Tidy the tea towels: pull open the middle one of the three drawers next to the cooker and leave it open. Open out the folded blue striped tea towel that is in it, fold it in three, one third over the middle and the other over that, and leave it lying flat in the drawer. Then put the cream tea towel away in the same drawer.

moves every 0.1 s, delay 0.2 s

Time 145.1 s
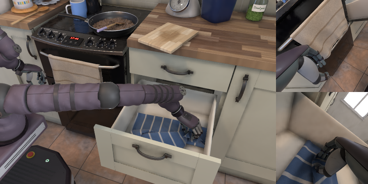C540 R569722436514599501590487459029t515520640i521563640m504564641r488564636l472567621e474625397 L364686488501600500435501424025t515478640i521439641m504438641r487438636l473435620e310548464

R494471492498497501500
R494470488497496501500
R494470484497495502500
R494471484497494502500
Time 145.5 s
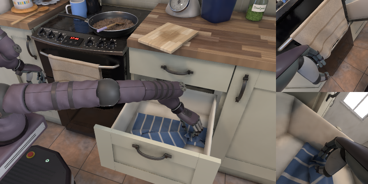C540 R568715436514599500591487460029t515520640i521563640m504564641r488564636l472567621e474619395 L364686488501600500435501424025t515478640i521439641m504438641r487438636l473435620e310548464

R494476486
R496484491498497501500
hold
hold
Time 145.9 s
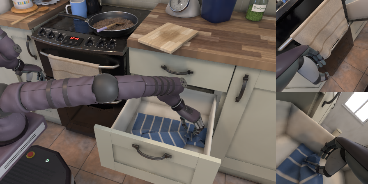C540 R567706431513599497593487466029t515520640i521563640m504564641r488564636l472567621e473609388 L364686488501600500435501424025t515478640i521439641m504438641r487438636l473435620e310548464

hold
hold
hold
R504510498500503499500t500506500i500495500m500495500r500496500l500494500
R508521496500506498500
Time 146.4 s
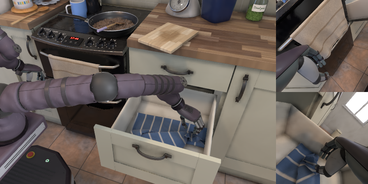C540 R566705430512599497593487466029t515520640i521563640m504564641r488564636l472567621e473609388 L364686488501600500435501424025t515478640i521439641m504438641r487438636l473435620e310548464

R512530494499509497500t500501500i500499500m500499500r500495500
R513532492499510497500t500507498i500497499m500498499
R510531494t500500499i500499500m500499500
R506530495499505498500t500506499i500497499m500498499
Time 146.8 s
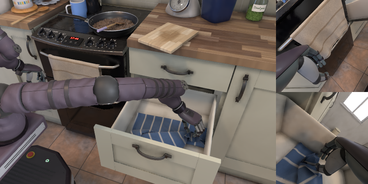C540 R570712428514599495590485459019t515526639i521559640m504560640r488559636l472561621e474617392 L364686488501600500435501424025t515478640i521439641m504438641r487438636l473435620e310548464

R502525498t501510498i500495498m500497499
R500520499t501513497i499493498m500496499r500496500l500496500
R500515499t500494502i500502502m500501501r500500501l500501500
R500512499t499489503i500505502m500502501r500501500l500501500
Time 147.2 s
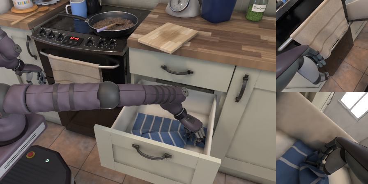C540 R571721427515599494588484456006t516535637i521554639m504557639r488558636l472561621e474624396 L364686488501600500435501424025t515478640i521439641m504438641r487438636l473435620e310548464

R500508499l500502500
Rr500501500
Rt500498500
hold
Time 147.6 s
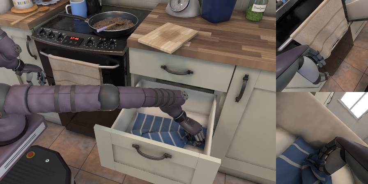C540 R572724427515599494588484456015t515528639i521558640m504558640r488558636l472561621e473628397 L364686488501600500435501424025t515478640i521439641m504438641r487438636l473435620e310548464

Rt500497500
hold
Rt500502501i500496501m500496501r500495500l500495500
Rm500496500l500494500
Rt500503500i500495500m500495500r500495500l500494500
Rt500505500i500494500m500495500r500495500l500494500
Rt500505500i500494500m500495500r500495500l500494500
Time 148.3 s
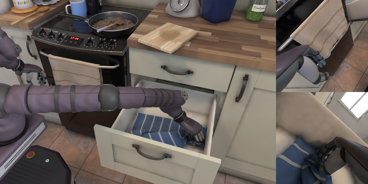C540 R572724427515599494588484456010t515529640i521554641m504554641r488554636l472556621e473628397 L364686488501600500435501424025t515478640i521439641m504438641r487438636l473435620e310548464

Rt500504500i500494499m500495500r500495500l500494500
Rt500505500i500493499m500495500r500495500l500494500
R499499500t500505500m500495500r500495500
Rt500506500i500495500m500495500r500495500
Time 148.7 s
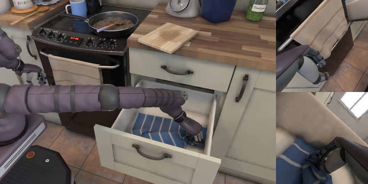C540 R572724427515599494588484456000t515533640i521547641m504548641r488548636l472548621e473628397 L364686488501600500435501424025t515478640i521439641m504438641r487438636l473435620e310548464

Rt500507499
Rt501509497i499495497m500497498
Rt502522492i498488494m501493496
Rt504532486i497482491m501489494
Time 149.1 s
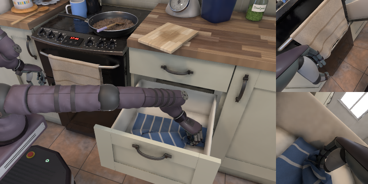C540 R572724427515599494588484456000t515536640i521544641m504545642r488542636l472545621e473628397 L364686488501600500435501424025t515478640i521439641m504438641r487438636l473435620e310548464

Rt504535484i496481490m501488494
R499500499
R499500499m501488493
R499496500
R499490500
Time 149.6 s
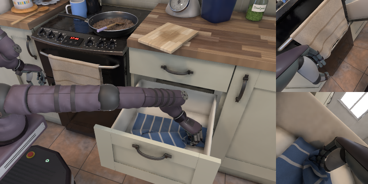C540 R572724427515599494588484456000t515540639i523543641m505546642r488542636l472545621e473628397 L364686488501600500435501424025t515478640i521439641m504438641r487438636l473435620e310548464

R498484499
R499479498500499500500m499486492
R499472496500497499500
R498468494500495498500
